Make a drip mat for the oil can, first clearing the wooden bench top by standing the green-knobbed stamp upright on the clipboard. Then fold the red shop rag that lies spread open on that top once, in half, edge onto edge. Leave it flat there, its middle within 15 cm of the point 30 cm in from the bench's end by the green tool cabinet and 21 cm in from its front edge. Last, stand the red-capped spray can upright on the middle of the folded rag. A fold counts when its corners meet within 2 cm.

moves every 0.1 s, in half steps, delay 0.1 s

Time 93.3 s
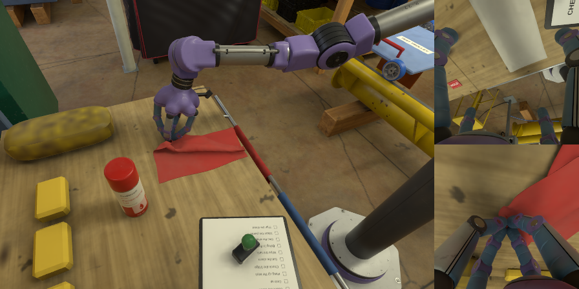C549 R463652389474595483482478404004t500488680i513501680m500512682r487500680 L562613217508599489435513575195t500610679i610500679m500390679r390500679

Ri499499499m500495497r509500501
Rm500497496r510500499
Rt500509496i488499494m500484492r517501491
Rt500521488i471499481m500466480r533501474
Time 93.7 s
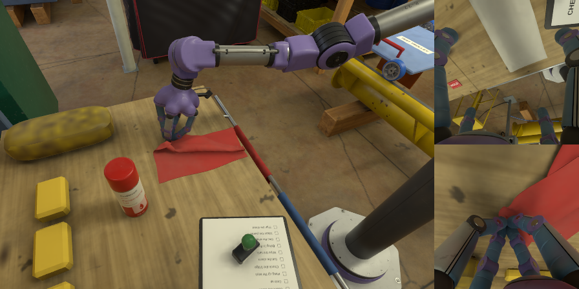C549 R463652388474595483482478404001t500489679i513501680m501509681r491499683 L562613217508599489435513575195t500610679i610500679m500390679r390500679

Rt500531478i457499465m499452463r545501457
R503506500t500532475i455499461m499449456r548501453
Rt500531476r548500456
hold
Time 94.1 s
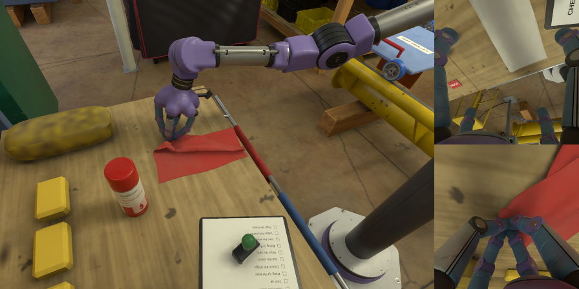C549 R463652388474595483482478404000t500493677i509500678m500508682r490500681 L562613217508599489435513575195t500610679i610500679m500390679r390500679

Rt500529478i458500464r548500456
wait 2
R501494498i458500463
R502482497
R502470494t500528479i459500465m500450458r547500458
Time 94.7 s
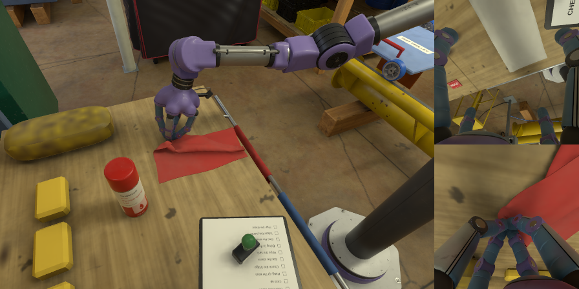C549 R463651388474595483482478404000t500492677i510500678m501508682r491500681 L562613217508599489435513575195t500610679i610500679m500390679r390500679

R502462494t500523484i465500473m499457467r540500467
R501466496t500518489i472500481m499465476r533500476
R500474497t500513492i479500486m500472482r526500482
R501486498
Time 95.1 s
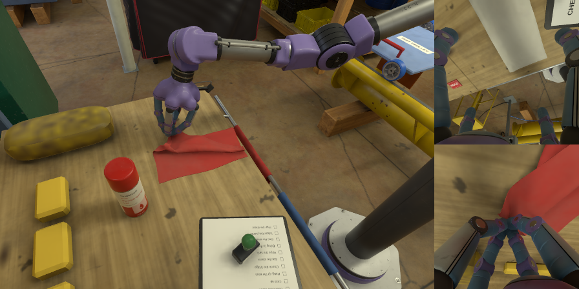C549 R464644387474595483482478404000t500492678i511500679m500508682r490500682 L562613217508599489435513575195t500610679i610500679m500390679r390500679

Rt500514491
hold
Ri478500486
R498498499
R500492487
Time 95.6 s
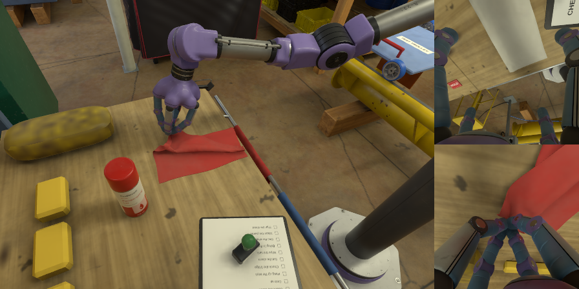C549 R464644387474595483482478404000t500492678i511500679m501508682r490500681 L562613217508599489435513575195t500610679i610500679m500390679r390500679

R501486473
R502484466
R500486467
R501492480t500517489i474500482m499467478r531500478
